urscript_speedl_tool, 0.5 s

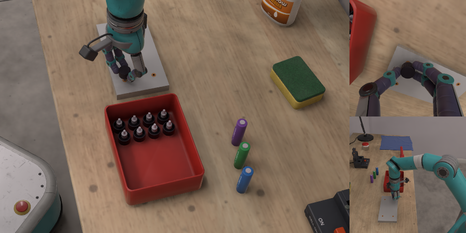R -30 787 641, 0 100 0, -71 0 71, 15, tips 0 -16 122, 10 14 123, -10 12 123. Camera 832, 6 82 57, 100 -8 0

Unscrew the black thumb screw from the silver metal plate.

speedl(in_tool([0.001, -0.001, 0.000, 0.00, 0.00, 1.46]), a=5)
rq_move(197)
set_thumb([0.000, -0.012, 0.000])
set_index([0.000, 0.011, 0.001])
set_middle([0.000, 0.014, 0.001])
